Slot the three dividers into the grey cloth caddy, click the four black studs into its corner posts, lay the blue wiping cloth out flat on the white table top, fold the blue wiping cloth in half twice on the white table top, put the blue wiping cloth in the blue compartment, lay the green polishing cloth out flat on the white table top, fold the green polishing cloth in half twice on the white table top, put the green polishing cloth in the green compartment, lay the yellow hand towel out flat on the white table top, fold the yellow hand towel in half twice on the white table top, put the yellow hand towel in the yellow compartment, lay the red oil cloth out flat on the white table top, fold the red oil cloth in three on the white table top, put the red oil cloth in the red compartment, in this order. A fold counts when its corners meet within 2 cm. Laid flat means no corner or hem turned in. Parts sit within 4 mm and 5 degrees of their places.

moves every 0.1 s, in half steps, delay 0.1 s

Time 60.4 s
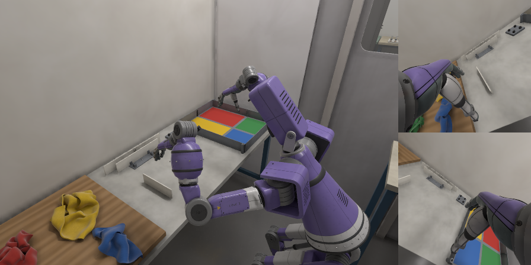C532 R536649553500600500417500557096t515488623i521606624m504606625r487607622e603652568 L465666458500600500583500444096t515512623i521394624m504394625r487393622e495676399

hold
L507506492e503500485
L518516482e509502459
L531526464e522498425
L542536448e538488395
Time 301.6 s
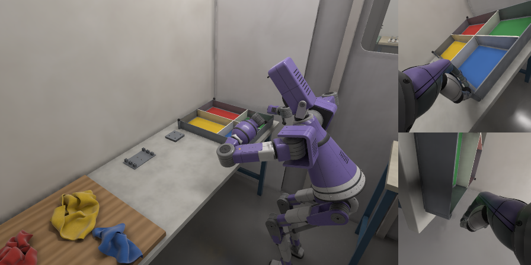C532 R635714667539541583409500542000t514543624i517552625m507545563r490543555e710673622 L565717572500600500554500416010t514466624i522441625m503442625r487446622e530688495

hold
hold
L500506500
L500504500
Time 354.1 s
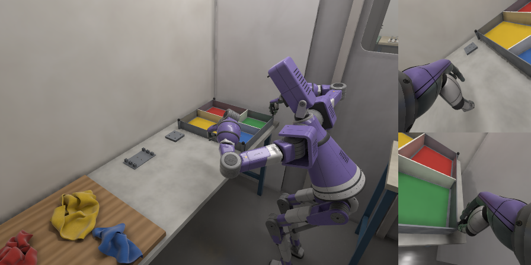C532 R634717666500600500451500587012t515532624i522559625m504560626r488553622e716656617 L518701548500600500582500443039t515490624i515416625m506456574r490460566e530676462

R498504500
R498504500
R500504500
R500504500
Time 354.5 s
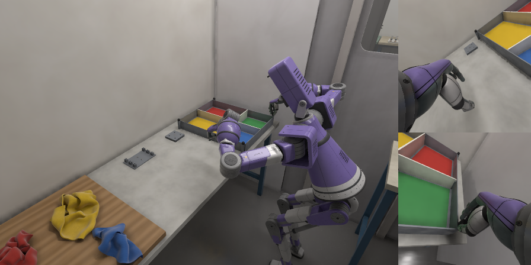C532 R634717666500600500451500587012t516532624i522558625m504559625r488553622e715656617 L518701548500600500582500443039t515490624i515416625m506456574r490460566e530676462

R500506502
R500508502t501511497i499495499
R500510500t501513497
Rt501515496i499494499m500494498
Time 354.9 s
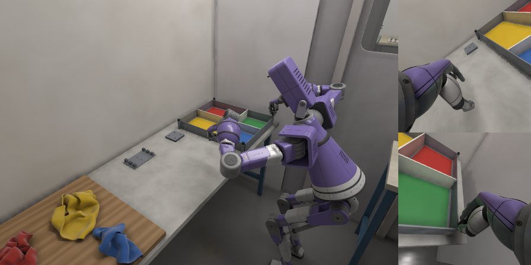C532 R634718666500600500451500587012t516532624i521558625m504559625r488553622e715656617 L518700547500600500582500443039t515490624i515416625m506456574r490460566e530676462

Ri499494498
Rt501514496
R500510500
hold
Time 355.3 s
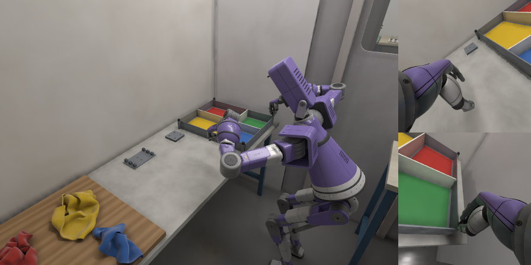C532 R634718666500600500451500587011t516533624i521558625m504559625r488553622e715656617 L518701547500600500582500443039t515490624i515416625m506456574r490460566e530676462

hold
R500506498
R500502498
R500500500
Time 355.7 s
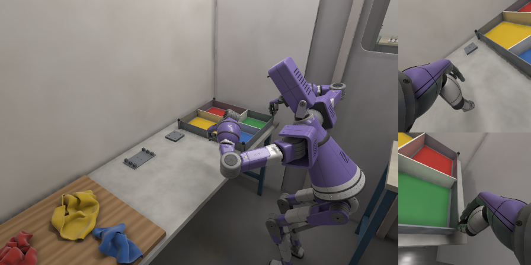C532 R634718666500600500451500587011t516533624i521558625m504559625r488553622e715656617 L518701547500600500582500443039t515490624i515416625m506456574r490460566e530676462

R500500500
R500500500
Rt500509498i500496499m501494498
R502500500
R502502500
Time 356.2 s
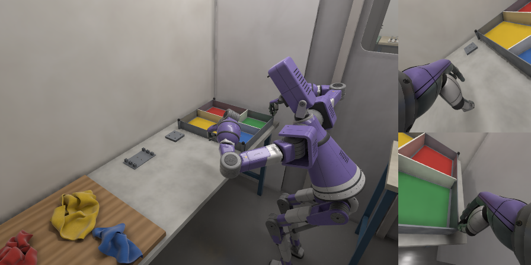C532 R634718666500600500451500587012t516533624i521559626m504560626r488553622e715656617 L518700548500600500582500443039t515490624i515416625m506456574r490460566e530676462

hold
R500504498
R498506500t499511496i499494498m500494497
R498508500t500512496m500493497
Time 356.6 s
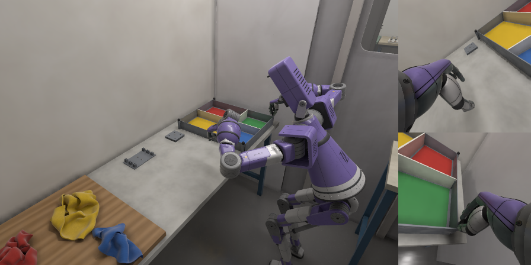C532 R634718666500600500451500587012t516532624i521559626m504560626r488553622e715656617 L518700548500600500582500443039t515490624i515416625m506456574r490460566e530676462

Rt500514496i499493498
hold
hold
R502504500
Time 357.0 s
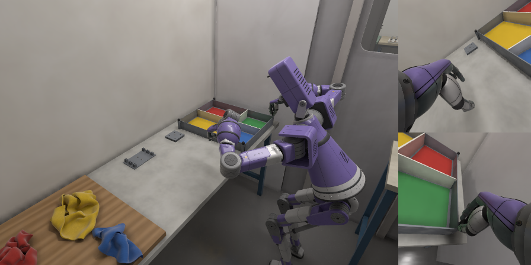C532 R634718666500600500451500587011t515533624i521558626m504559625r488553622e715656617 L518700547500600500582500443039t515490624i515416625m506456574r490460566e530676462

R502500500
R502496498
R502492500t500511496i500494498
R502492502t500509497i500496498m501494497
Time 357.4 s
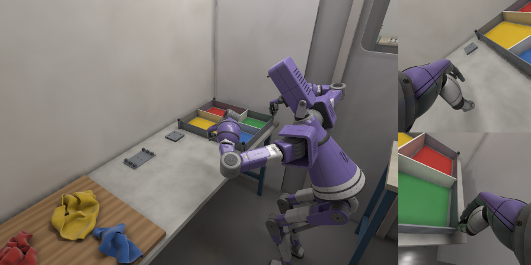C532 R634718666500600500451500587011t515533624i521558626m504560626r488553622e715656617 L518701548500600500582500443039t515490624i515416625m506456574r490460566e530676462

R505496503
hold
Rm500495498
hold
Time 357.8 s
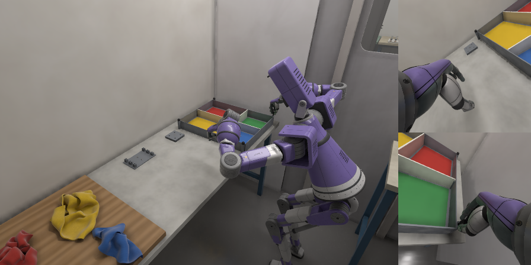C532 R635717666500600500451500587012t515532624i521558625m504560625r488553622e716656616 L518700548500600500582500443039t515490624i515416625m506456574r490460566e530676462

hold
hold
R500502500
R500504500
R498506502
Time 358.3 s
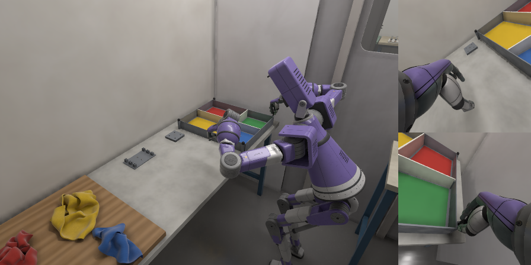C532 R635717666500600500451500587012t515532624i521558625m504560625r488553622e716656616 L518700548500600500582500443039t515490624i515416625m506456574r490460566e530676462

R498506502
R498504500
R500504498
R500504500
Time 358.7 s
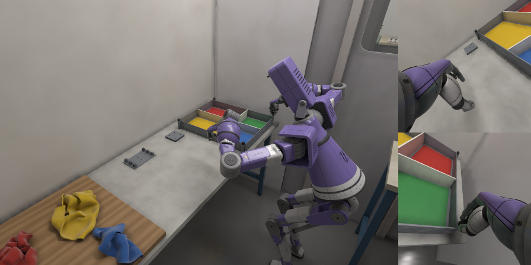C532 R635718667500600500451500587012t515532624i521558625m504560625r488553622e715656617 L518701548500600500582500443039t515490624i515416625m506456574r490460566e530676462

R500504500
R500504500
hold
hold
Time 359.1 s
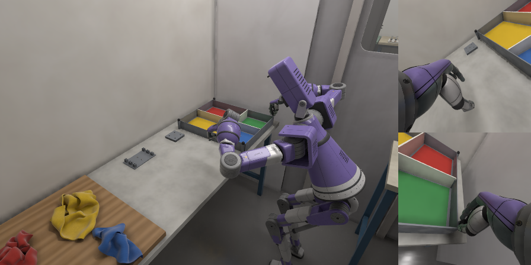C532 R634719667500600500451500587012t516532624i521559625m504560625r488553622e715656617 L518701548500600500582500443039t515490624i515416625m506456574r490460566e530676462

R500504500t500512496i499495498m501494497
R500506498t501518494i499491497m501492497
R500506500t501519493i499490497m501491496
R500506500
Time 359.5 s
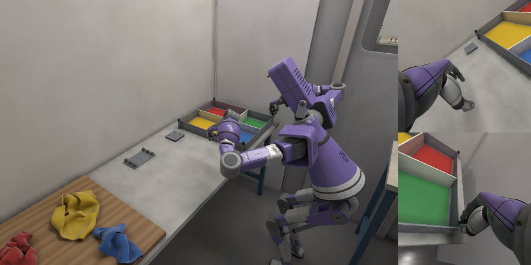C532 R634719667500600500451500587011t516533624i521559625m504560625r488553622e715656617 L518701548500600500582500443039t515490624i515416625m506456574r490460566e530676462

R500506500
R500506500t500518494
Rt500520493i499488496m501490496
Rt501523491i499487495m501489495
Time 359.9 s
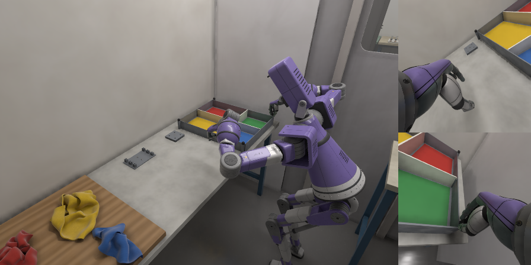C532 R634720666500600500451500587011t516534624i521558625m504560625r488553622e715656617 L518701547500600500582500443039t515490624i515416625m506456574r490460566e530676462

Rt501526489i499486494
hold
hold
R500506500m500488495
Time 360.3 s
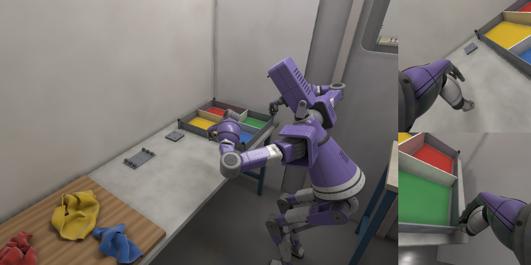C532 R634720666500600500451500587010t516534624i521558625m504560625r488553622e715656617 L518701547500600500582500443039t515490624i515416625m506456574r490460566e530676462

R500510500
R502512500
R502516500
R502518500
R502522500
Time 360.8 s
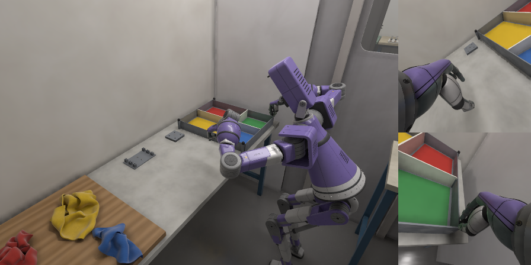C532 R634720666500600501451499587010t516534623i521558625m503560625r488553622e715656617 L518700547500600500582500443039t515490624i515416625m506456574r490460566e530676462

R502526500t502525490i499485494m501490497
R502530500
R502532500
R502536500
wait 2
R502532502
R502530502
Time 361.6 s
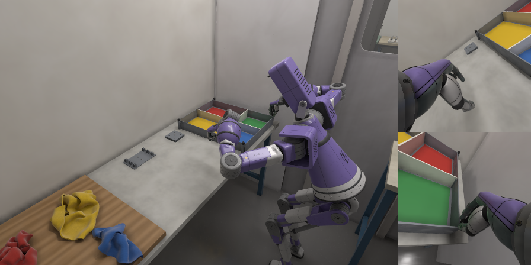C532 R634720666499600501451499587010t516535623i521559625m503560626r488553622e715656617 L518700547500600500582500443039t515490624i515416625m506456574r490460566e530676462

R502526500
R502520500
R500516500
R500512500e500508500
R500508498
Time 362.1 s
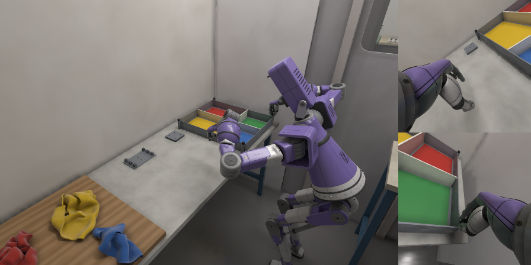C532 R634720666500600500451500587010t516534623i522558625m503560626r488553622e715656617 L518701547500600500582500443039t515490624i515416625m506456574r490460566e530676462

R500502498
R500500498
R500498498
hold
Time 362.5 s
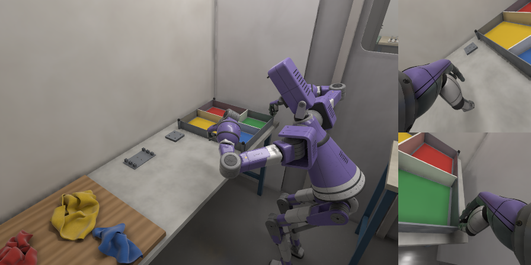C532 R634720666500600500451500587010t516535623i522559625m503560626r488553622e715657617 L518700548500600500582500443039t515490624i515416625m506456574r490460566e530677462

hold
R500500500t501516494i499489496m501493496
Rt500506498i499496499m500497499
Rt500499500i500501500m500501500r500501500
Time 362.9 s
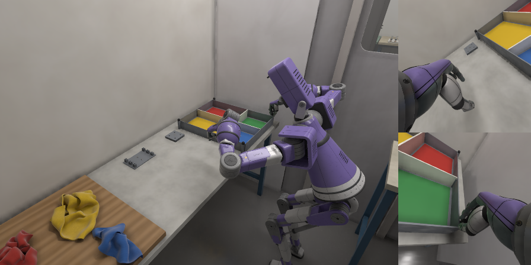C532 R634720666500600500451500587010t516535623i522559625m503561626r488553622e715657617 L518700548500600500582500443039t515490624i515416625m506456574r490460566e530677462

Rt500499500i500501500r500502500
Rt500499500i500502500m500502500r500503500
Rt500498500i500502500m500502500r500503500
Rt500495500i500506500m500507500r500507500
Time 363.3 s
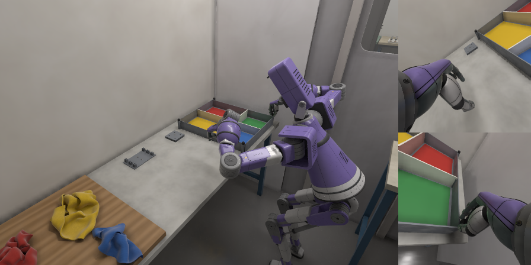C532 R634720666500600500451500587014t516532624i522561626m503563627r488555622e715657617 L518700548500600500582500443039t515490624i515416625m506456574r490460566e530677462

Rt499493500i499507499m501506499r500509499
Rt499495501i499505500m501503499r500509500
Rt499498500i499502500r500507500
hold
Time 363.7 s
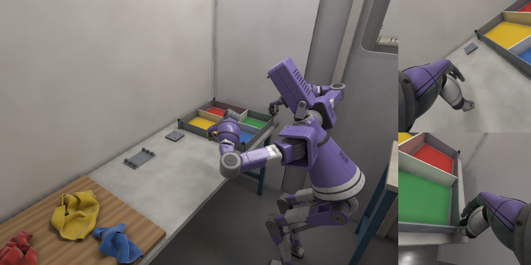C532 R634720666500600500451500587027t515526624i521568625m504568626r488564621e715657617 L518700548500600500582500443039t515490624i515416625m506456574r490460566e530677462

hold
hold
R500498500
hold
hold
